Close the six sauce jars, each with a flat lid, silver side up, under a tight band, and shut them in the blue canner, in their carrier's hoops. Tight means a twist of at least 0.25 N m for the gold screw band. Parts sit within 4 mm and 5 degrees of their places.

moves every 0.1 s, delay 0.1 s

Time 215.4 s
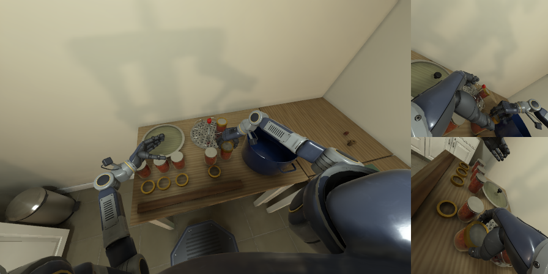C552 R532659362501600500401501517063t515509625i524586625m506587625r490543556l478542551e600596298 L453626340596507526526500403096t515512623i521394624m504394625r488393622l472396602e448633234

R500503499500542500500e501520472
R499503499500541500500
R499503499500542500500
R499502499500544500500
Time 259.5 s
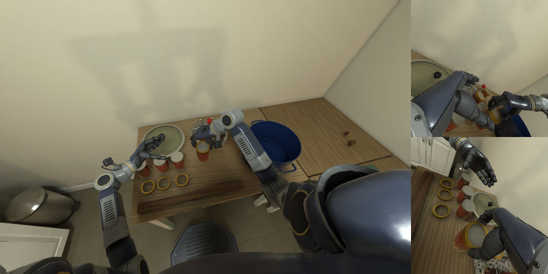C552 R497639349502600500402501519063t515507625i524585625m506584625r490543556l478542551e564623293 L453626339596507526526500403096t515512623i521395624m504394625r487393621l472397603e448633233

R489483494499445501500
R489482494499445500500
R488481494499446500500e478452545 L503502499
R488481494499448500500e480442543 L508506499
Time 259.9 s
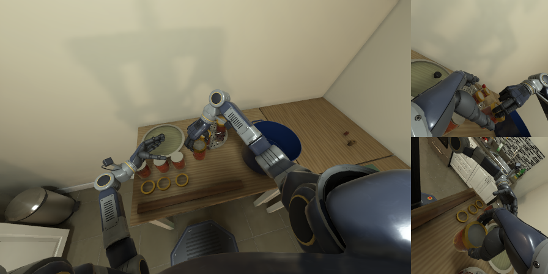C552 R492633347501600501421501439063t515507625i524585625m506584625r490543556l478542551e559608314 L453626339596507526526500403096t515512623i521395624m504394625r487393621l472397603e448633233

R490483495500454500500e478441535 L515511499500501500500
R492486496500460500500e475447525 L522515500500502500500
R494488496500467500500e476459515 L533517503501502500500
R496490497500474500500e478468509 L541518506500502500500
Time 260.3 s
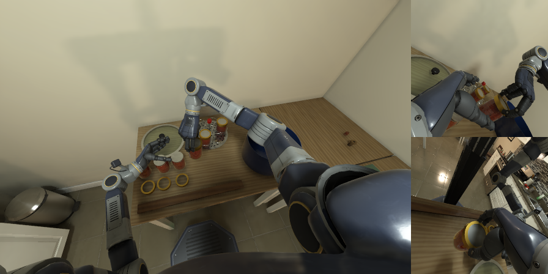C552 R487626345500600500481500402063t515507625i524585625m506584625r490543556l478542551e550583329 L460631339597507524524500403096t515512623i521395624m504394625r487393621l472397603e449633230

R497493498500482500500e484475505 L543513507
R499495498500489500500e489481504 L541508508
L537505507
R500497499500499500500 L532502505
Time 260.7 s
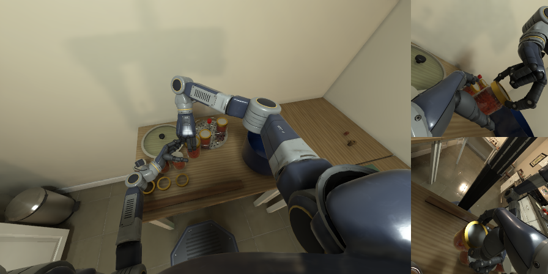C552 R486624344500600500510500401063t515507625i524585625m506584625r490543556l478542551e544572332 L478638343597507522522500403096t515512623i521395624m504394625r487393621l472397603e448633229

L525501504
L518501503
L511500501
L507499500
